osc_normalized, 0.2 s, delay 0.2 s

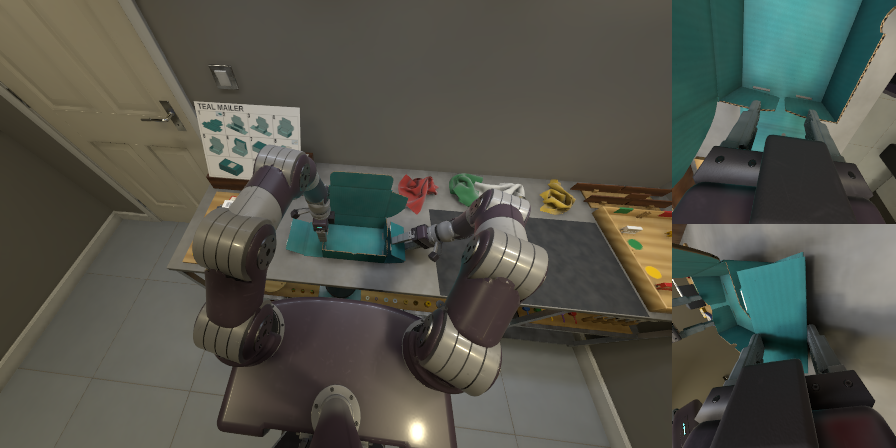R 446 -200 53, 4 71 -71, 6 -71 -70, 63. L 456 98 83, 2 -5 -100, -100 -2 -2, 65. Base. Head 6 58. Camera 7 5 858, 53 6 -85, 10 -99 0

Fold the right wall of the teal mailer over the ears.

[-0.069, 0.087, 0.071, -0.049, 0.002, -0.007, -0.44, 0.000, 0.000, 0.000, 0.000, 0.000, 0.000, -0.42, 0.000, 0.000, 0.000, 0.000, 0.000]
